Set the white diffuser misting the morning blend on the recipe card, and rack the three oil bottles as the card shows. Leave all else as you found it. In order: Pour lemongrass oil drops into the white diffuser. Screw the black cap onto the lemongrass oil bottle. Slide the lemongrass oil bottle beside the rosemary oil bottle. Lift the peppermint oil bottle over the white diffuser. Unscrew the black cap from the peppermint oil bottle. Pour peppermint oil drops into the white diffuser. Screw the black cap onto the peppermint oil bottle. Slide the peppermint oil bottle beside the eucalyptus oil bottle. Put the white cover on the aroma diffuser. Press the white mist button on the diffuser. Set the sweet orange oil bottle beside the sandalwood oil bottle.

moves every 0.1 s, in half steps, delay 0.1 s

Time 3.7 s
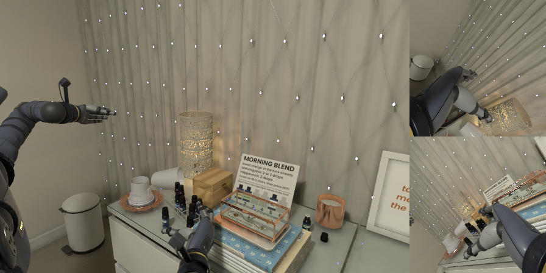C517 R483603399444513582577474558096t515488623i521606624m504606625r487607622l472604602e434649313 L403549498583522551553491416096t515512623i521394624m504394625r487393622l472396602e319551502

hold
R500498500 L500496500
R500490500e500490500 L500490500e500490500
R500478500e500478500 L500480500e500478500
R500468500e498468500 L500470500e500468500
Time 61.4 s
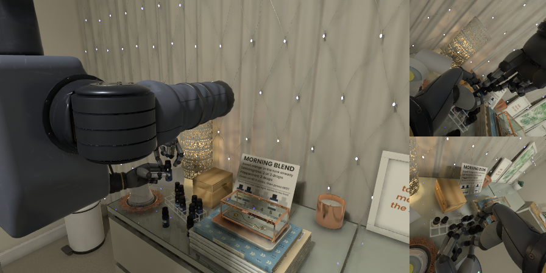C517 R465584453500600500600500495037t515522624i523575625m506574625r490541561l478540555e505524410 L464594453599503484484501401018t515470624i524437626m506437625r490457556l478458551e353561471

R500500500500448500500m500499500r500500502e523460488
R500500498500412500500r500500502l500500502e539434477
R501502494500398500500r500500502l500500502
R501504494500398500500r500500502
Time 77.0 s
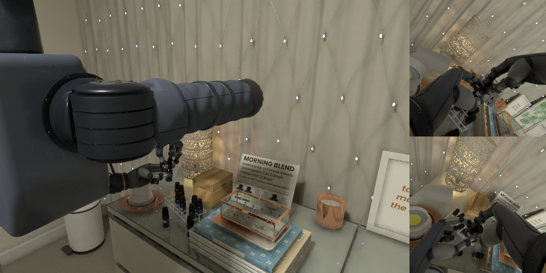C517 R466586453500600500572500569011t508532623i524554624m507563626r490543556l478542551e520522400 L465595452599503483483501401018t516470624i524436625m507437626r490457556l478458550e354561471

Rt515524491i498492496
hold
hold
Rt508512497i498496499m498492497
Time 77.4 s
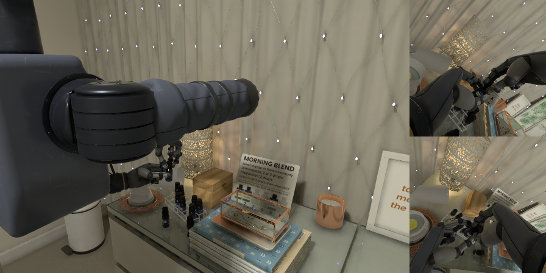C517 R466586453500600501575499566011t509532623i524554624m508563626r490543556l478542551e518522402 L465594452598503483483501401018t516469624i524436625m507436626r490457556l478458550e354561471

Rt499500500i499500500m499500500
Rt500498500i499502500m500501500
Rt500497500i500503500m501503500
Rt501497500i500504500m501503500
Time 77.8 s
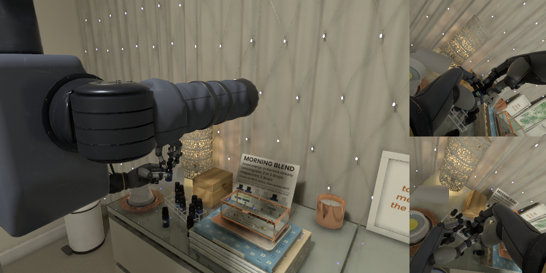C517 R466586453500600501576499566015t507530623i523556624m508565626r490543556l478542551e518522402 L465595452599503483483501401018t515470624i524436625m507436626r490457556l478458550e354561471

Rt503492500i501512500m500508499r500499502l500499502
Rt505491500i501518500m499508499r500497504l500499503
Rt505493501i500514501r501497505l501498506
Rt504497501i499506501m499502500r500499506l500500504
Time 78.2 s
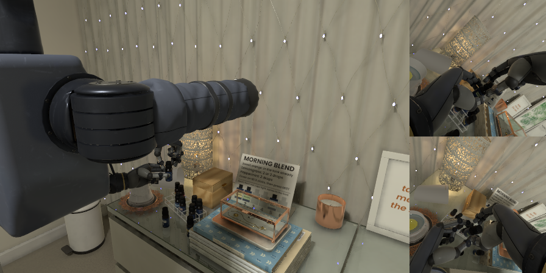C517 R466586453500600501576499565035t511522624i524571625m508573625r490541559l478540553e518522402 L465595453599503484484501401018t515470624i524436625m507436626r490457556l478458550e354561471

Rm499500500r500500504l500500502
R500498500500474500500t502500500i500499500r500501503l500500502
R500494498500434500500r500500502e544476461
R503492496500408500500r500500502
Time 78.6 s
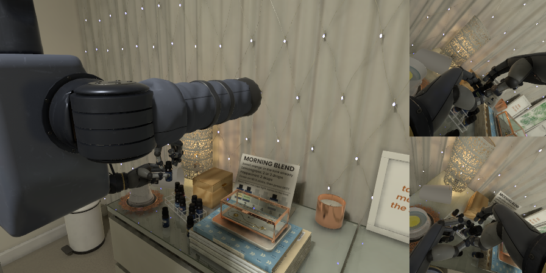C517 R466586453500600500565500576038t514520624i524573626m507573625r490541564l478540557e520522400 L465595453599503484484501401018t515470624i524436625m507436626r490457556l478458550e354561471

R505492495500402500500l501500502e563472432
R503492494500400500500e555474433
R501494496500400500500e548474436
R500498498500410502500l500499501e529468454
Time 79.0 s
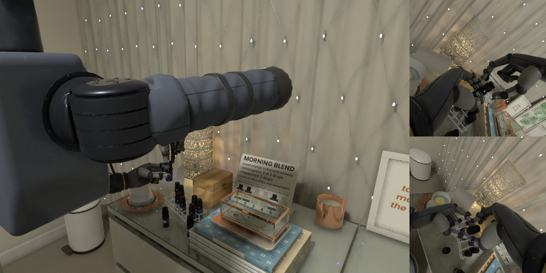C517 R466584452501600500497500600038t515520624i524573625m507573625r490540566l479540559e532515387 L465595452599503484484501401018t515470624i524436625m507436626r490457556l478458550e354561471

R502496500500426502500
R500498500500436502500e502460488
R500498500500440502500
R502498502500442500500
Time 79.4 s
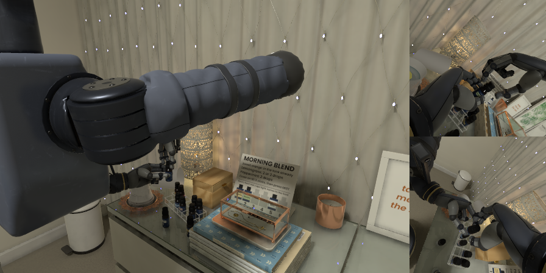C517 R466584452501600500445500583038t515520624i524573625m507573625r490540566l479539560e535508381 L465595452599503484484501401018t515470624i524436625m507436626r490457556l478458550e354561471

R502500502500444500500e509542497
R500500500500442502500e511576498
R500500498500430502500e501604506 Le498504500
R500500498500416500500t500501500i500498500m500498500
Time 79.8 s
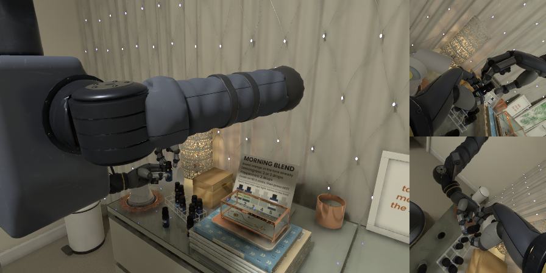C517 R467584452500600500414500552038t515520624i524573625m507573625r490540566l479539560e536515381 L465595452599503484484501401018t515470624i524436625m507436626r490457556l478458550e354562471

R500502500500408500500t500505500i500495500m500495500
R498502502500406500500i500495500
R498502502500432500500t500504500i500495500m500495500
R500500500500470500500t500504500i500495500m500495500 Lt505471488m498517492
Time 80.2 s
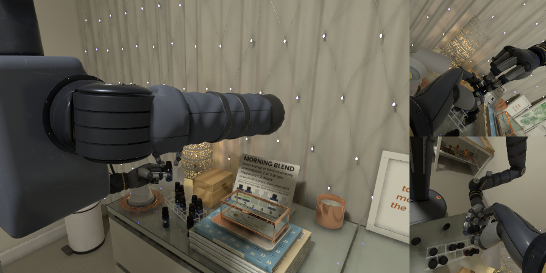C517 R466584452499600500401499488030t515524624i524569625m506569625r490540566l479539560e530529389 L465595453599503484484501401018t515470624i524436625m507436626r490457556l478458550e353562471

R502500498t500504500i500495500m500495500
Rt500504500i500494500m500495500
R500500500500500498500t500504500i500494500m500495500
Rt500504500i500494500m500495500 Lm500515493
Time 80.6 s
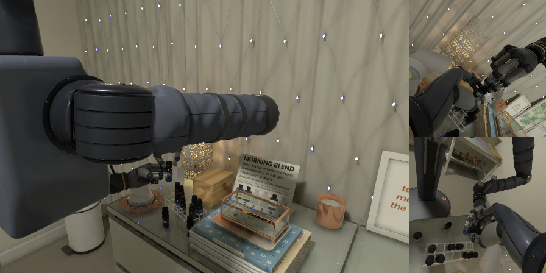C517 R467584452499600500402499481019t515528624i524562626m506563625r490540566l479539560e528530392 L465595452599503484484501401018t517470624i523436625m506437625r490457556l478458550e353562471

Rt500504500i500494500m500495500
Rt500499500i500494500m500500499
Rt500505499i499497499m500497499
Rt501512497i498496498m499494498r500500498l500501498 Lt502470488
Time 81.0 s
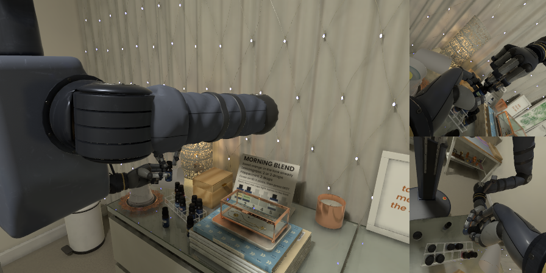C517 R466584452500600500402500481015t515529625i524558626m507561626r490540566l479539560e528530392 L465595453599503484484501401018t517470624i523436625m507437625r490457556l478458550e353562471

Rt501515496i498496498m499493498r500500497l501500497
Ri499493497m499493497l501501497
Rr500500497l501501497
Rm500492497r500500497
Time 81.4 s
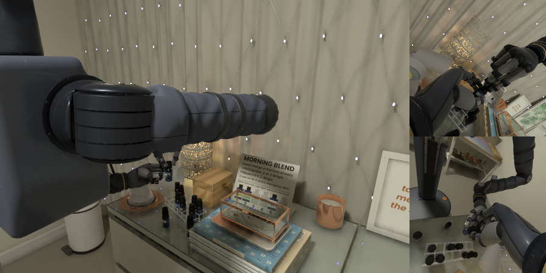C517 R466584452500600500402500481013t515531624i524557626m506560626r490540563l479539557e528530392 L465595453599503484484501401018t517470624i523436625m507437625r490457556l478458550e353562471

Rm500493497l500500498
Rr500500497l500500498 Lt502473490i498515495m499514494
Lt500487496i499507498m499506497
Rr500501497l500501498 Lt500501500i500499500m500499500
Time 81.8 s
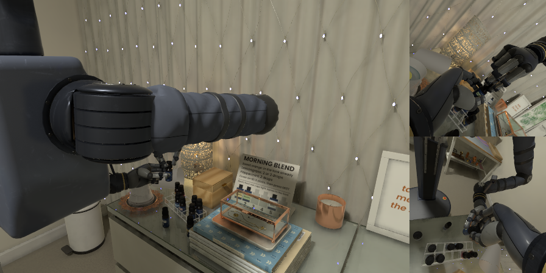C517 R467584452500600500402500481013t515531624i524557625m506560626r490540560l479540554e528530392 L465595452599503484484501401018t517470624i524436625m506437626r490457556l478458550e353562471

Lt500502500i500498500m500498500
Lt500503500i500497500m501497500
Ri498494498r500501498l500501498 Lt500503500i500497500m500497500
Lt500509500i500491500m500491500r500501502l500501501
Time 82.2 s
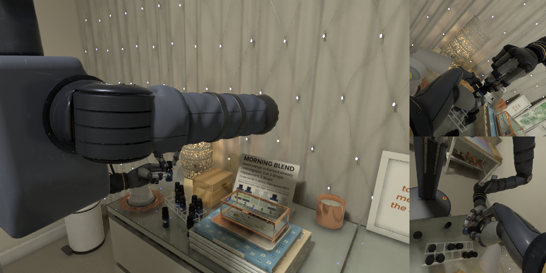C517 R467584452500600500402500481013t515531624i524557625m506560626r490541558l478541552e528530392 L465594452599503484484501401024t516473624i524433626m507434626r490457556l478458550e353562471

Lt499513500i500488500m500487500r500502506l501502505
Rr499502499 Lt499510500r500502504l500502504
Lr500503504l501502506
Lr500502504l500500503
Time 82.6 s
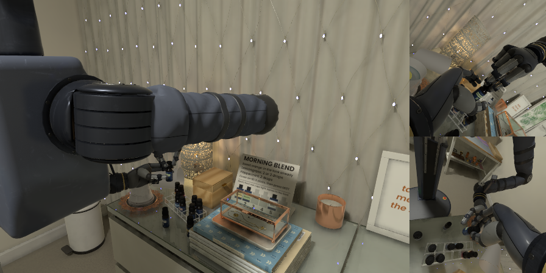C517 R467584452500600500402500481013t515531624i524557625m506560626r490543556l478542551e528530392 L465595452599503484484501401048t516485624i524421626m507422626r490459560l478460555e353562471

Ll500500503
Ll500500502
L496500501r500500502
L487498502
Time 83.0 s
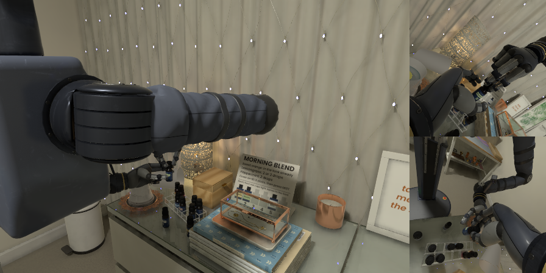C517 R467584452500600500402500481013t515531624i524557625m506560626r490543556l478542551e528530392 L465595453599503484484501401050t515486624i524421626m507421626r490461564l478461558e353562471

L473498503r500499501l501500501e478482500
L458498507r500499501e466476498
R499506504500502500500 L442492508500500502500e448470495
R500512510500508500500 L427488509e432460492
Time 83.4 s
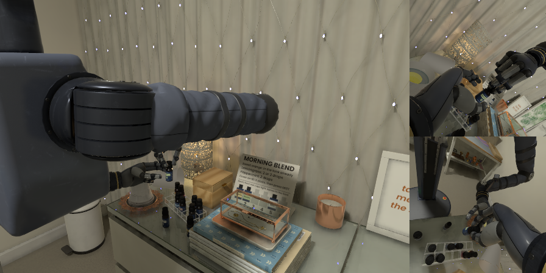C517 R467584452500600500402500481013t515531624i524557625m506560626r490543556l478542551e528530392 L458594454599503484484501401050t515486624i524421626m507421626r490460566l479461559e349559470

R502520523500514500500 L425486513500500502500
R502530535500520500500 L429484511
R500542543500524500500 L446488508500500502500
R502548547500526500500t501513496i499493498 L464490506
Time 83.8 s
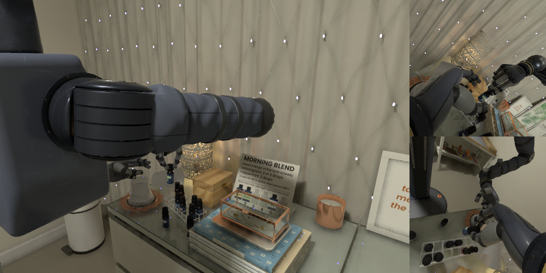C517 R467590458500600500400500493013t515531624i524557625m506560626r490543556l478542551e526532393 L442591456599505484484500401050t515486624i524421626m507421626r490460566l479461559e334549468

R503546541500524500500t501515496i499492498m500492497 L481494503
R504540531502518500500t501517495i498491497m500491496
R503530519502512500500
R501518508t501512496i498493497m500493497e495504503
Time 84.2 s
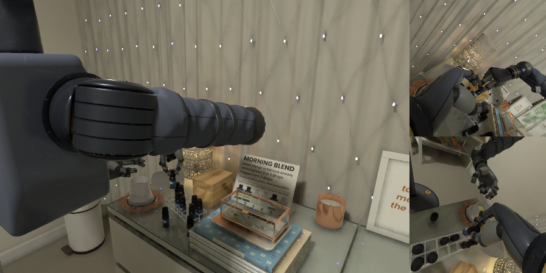C517 R467599466500600500400500509012t515531624i524557626m506560626r490543556l478542551e522538396 L438590457599505484484500401050t515486624i524421626m507421626r490460566l479461559e329546466

R500510502
hold
Ri499494498
R500498500
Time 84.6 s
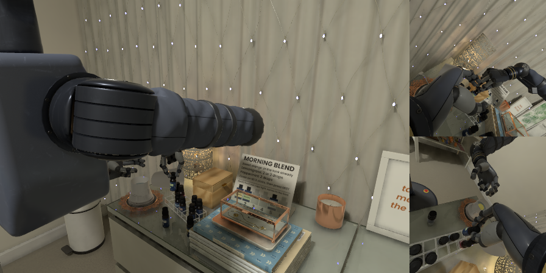C517 R467601467500600500401500510013t515531624i523557625m507560626r490543556l478542551e521539397 L438590457599505484484500401050t515486624i524421626m507421626r490460566l479461559e329546466

hold
hold
hold
R500506498504500501500
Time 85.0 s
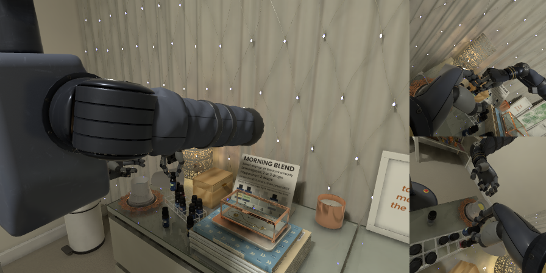C517 R467601467500600500401500510013t515531624i524557626m507560626r490543556l478542551e521539397 L438590457599505484484500401050t515486624i524421626m507421626r490460566l479461559e329546466

R503514494508500501500
R503524494510500502500
R503530494508500501500
R503528496
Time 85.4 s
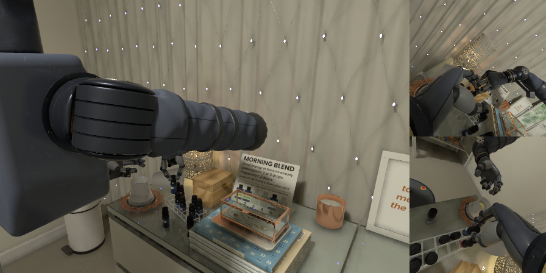C517 R468605467499600506401498510013t515531624i524557626m507560626r490543556l478542551e523541394 L438590457599505484484500401050t515486624i524421626m507421626r490460566l479461559e329546466

R500520500502500500500
R498510502
R500504500
hold
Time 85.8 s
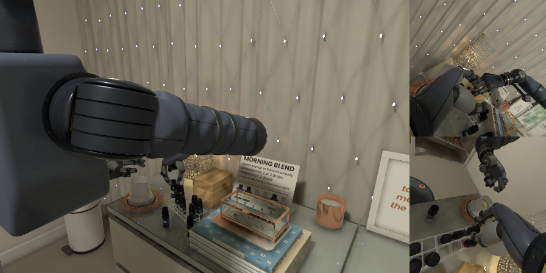C517 R468609466498600507401498510013t515531624i524557626m507560626r490543556l478542551e522544393 L438590457599505484484500401050t515486624i524421626m507421626r490460566l479461559e329546466

hold
hold
hold
R500502500
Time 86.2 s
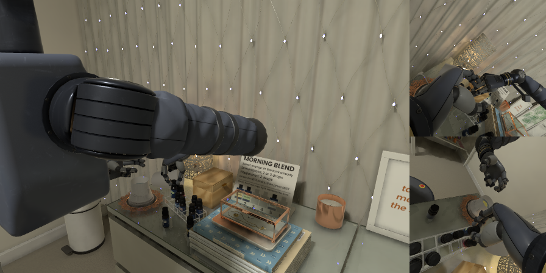C517 R468609466498600507401498510013t515531624i524557626m507560626r490543556l478542551e522544393 L438590457599505484484500401050t515486624i524421626m507421626r490460566l479461559e329546466

R500508500
R500510500
R500510500
R500510500
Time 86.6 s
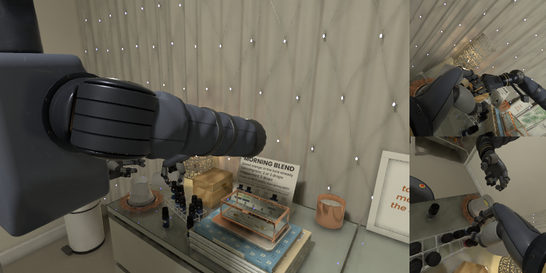C517 R468610466498600507401498510013t515531624i524557626m507560626r490543556l478542551e522545393 L438590457599505484484500401050t515486624i524421626m507421626r490460566l479461559e329546466

R500512498
R500512498
R500512500
R500510500
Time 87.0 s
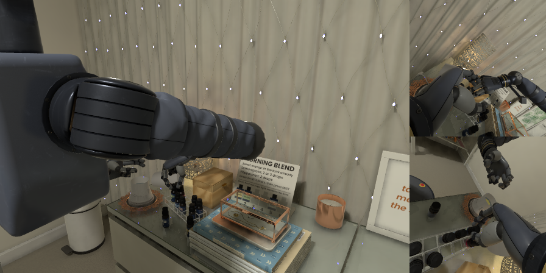C517 R468613466498600507401498510013t515531624i524557626m507560626r490543556l478542551e521546393 L438590457599505484484500401050t515486624i524421626m507421626r490460566l479461559e329546466

R500510500e500496500
R500510500e500496500
R500510500
R500510498
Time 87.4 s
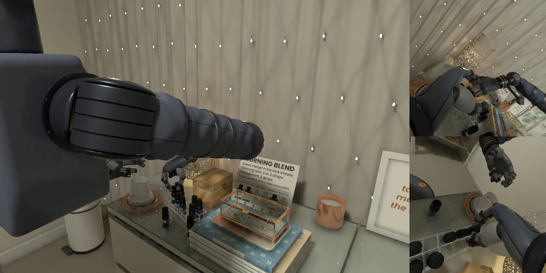C517 R468616466498600507401498510013t515531624i524557626m507560626r490543556l478542551e521547394 L438590457599505484484500401050t515486624i524421626m507421626r490460566l479461559e329546466

R500510500t502513497
R500510500
R500510500
R500512500
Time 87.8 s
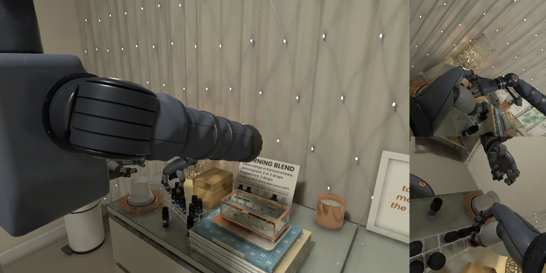C517 R468618466498600507401498510013t515531624i524557626m507560626r490543556l478542551e520548394 L438590457599505484484500401050t515486624i524421626m507421626r490460566l479461559e329546466

R500512500
R500510498i499493498m499492497
R500510498t502515495i498492497m499491496 L500500500
R502500500t502517495i498491497
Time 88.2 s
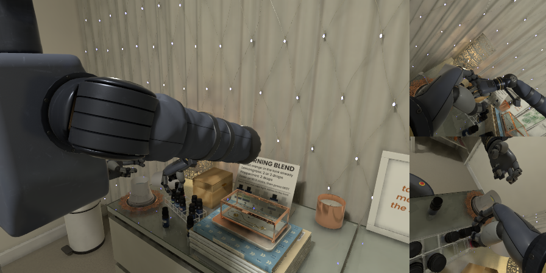C517 R468619466498600507401498510012t515531624i524557626m506560626r490543556l478542551e519549394 L438590457599505484484500401050t515486624i524421626m507421626r490460566l479461559e329546466

Rm500490496
hold
hold
hold
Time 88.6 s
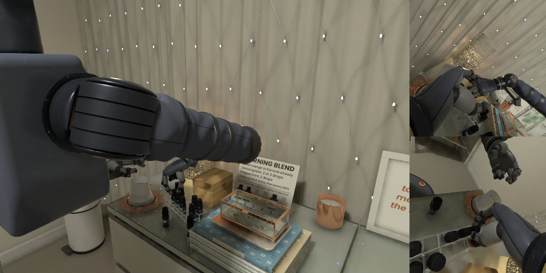C517 R468619467498600507401498510012t515531624i524557626m506560626r490543556l478542551e520549394 L438590457599505484484500401050t515486624i524421626m507421626r490460566l479461559e329546466

hold
Rt502515495i498492497m499492496
R502502498t501506499i499497499m500496499
Rt500499500i500501500m500501500
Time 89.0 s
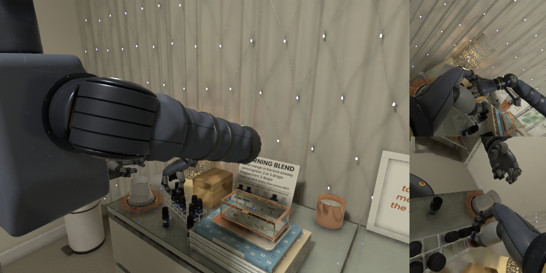C517 R468619467498600507401498510012t515531624i524557626m506560626r490543556l478542551e520549394 L438590457599505484484500401050t515486624i524421626m507421626r490460566l479461559e329546466

Rt500498500i500502500m500502500
Rt500497500i500503500m500503500
R500502500t500496500i500504500m500504500
Rt500496500i500509500m500506500r500498504l500499503
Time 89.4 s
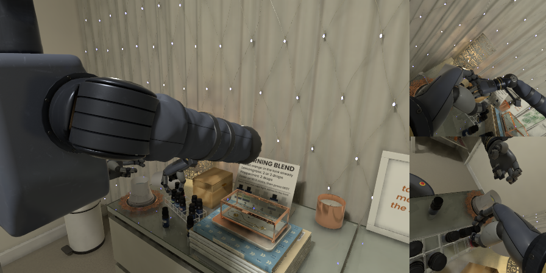C517 R468619466498600507401498510018t515528625i524560626m506563626r490543556l478542551e520549394 L438590457599505484484500401050t515486624i524421626m507421626r490460566l479461559e329546466

Rt500499500i500507500
Ri500504500m500502500r500498507l501498506
Rr500500504l500499503
Rr500500504l500500503
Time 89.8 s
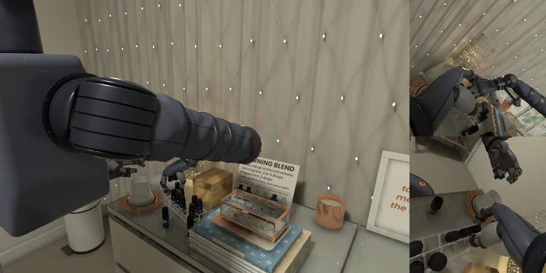C517 R468619466498600507401498510026t515526625i524567626m506568626r490541561l478540555e520549394 L438590457599505484484500401050t515486624i524421626m507421626r490460566l479461559e329546466

R500494500l500500502
R500486500r500500502
R500476500r500500502
R500468498l501500501
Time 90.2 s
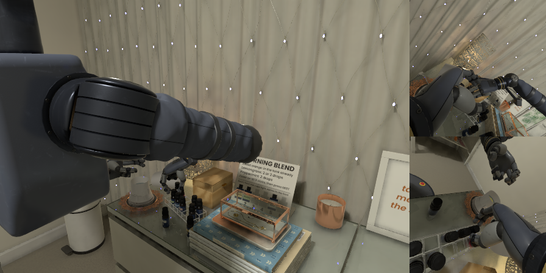C517 R468617466498600507401498510026t515527625i524567626m506567626r490541564l478540558e520548394 L438590457599505484484500401050t515486624i524421626m507421626r490460566l479461559e329546466

R500472498500504500500r500499501
R501480496500506502500r500499501
R499486492500514502500l500499501
R499486486498526502500t500498500i500501500m500501500
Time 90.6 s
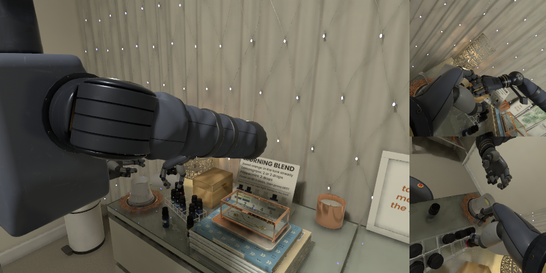C517 R468612466498600507401497514026t515527625i524567626m506567626r490540566l479540559e522546393 L438590457599505484484500401050t515486624i524421626m507421626r490460566l479461559e329546466

R498486477498540502500i500502500e536476472
R497488471498550502500e541464467
R497490469498552502500t500498500i500502500m500502500e539460466
R496492469497554504500t500501500i500499500m500500499e531458473
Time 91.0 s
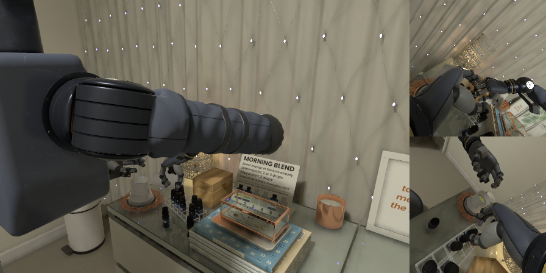C517 R468609461499600506410497544029t515525625i524569626m506568626r490540566l478539560e530541386 L438590457599505484484500401050t515486624i524421626m507421626r490460566l479461559e329546466

R496492469497554504500t500498500i500502500m500503500e525476472
R494492468497552504500t500498500m500503500e519516465
R494494468497554504500t500497500i500503500e514548458
R497494469496558501500e507554461
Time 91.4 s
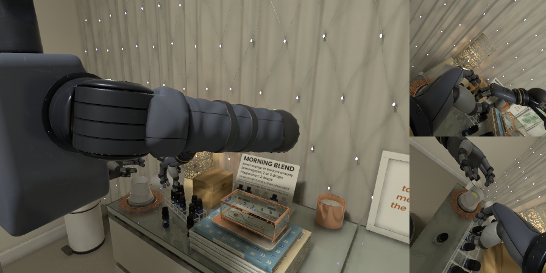C517 R466608454499600504435496575033t515523625i524571626m506571626r490540566l478539560e536537379 L438590457599505484484500401050t515486624i524421626m507421626r490460566l479461559e329546466

R497492469496560501500e501548470
R495492471498560500500
R496494469498560500500
R497492469498558500500
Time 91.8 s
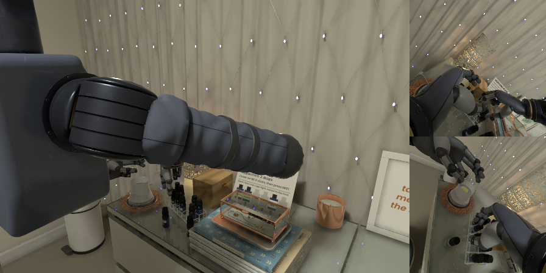C517 R465606447499600502474498597035t515522625i524572626m506572626r490540566l478539560e536548372 L438590457599505484484500401050t515486624i524421626m507421626r490460566l479461559e329546466

R497494469498558500500
R495498471498556500500
R495506473496548499500e472530517
R496512479496538497500e477524516
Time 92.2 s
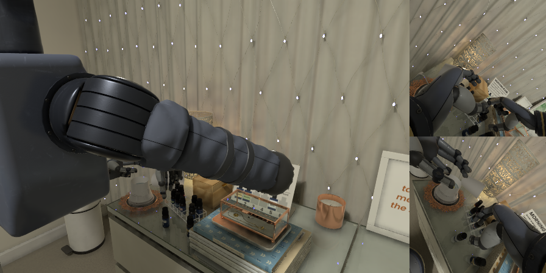C517 R465605440499600502516498599035t515522625i524572626m506572626r490540566l478539560e532557372 L438590457599505484484500401050t515486624i524421626m507421626r490460566l479461559e329546466

R497516485498526498500e480522511
R497518491498514500500
R501514496498506500500
R500508498
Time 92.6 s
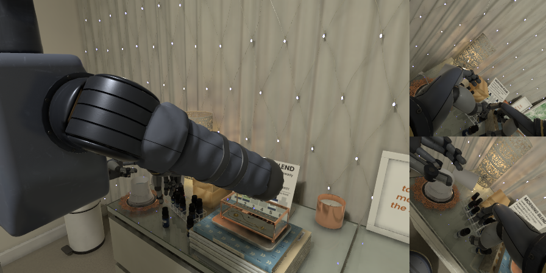C517 R464608437500600500533500594035t515522625i524572626m506572626r490540566l478539560e528562374 L438590457599505484484500401050t515486624i524421626m507421626r490460566l479461559e329546466

hold
hold
R500508500
R498516500
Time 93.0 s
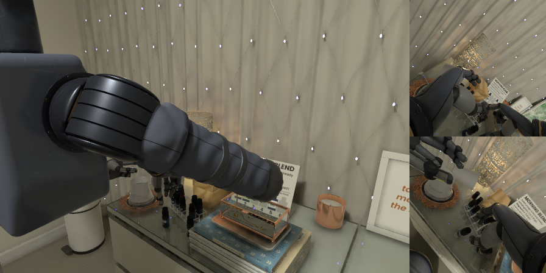C517 R464609437500600500533500594035t515522625i524572626m506572626r490540566l478539560e527562374 L438590457599505484484500401050t515486624i524421626m507421626r490460566l479461559e329546466

R498524500
R498530502
R496538501
R496540499
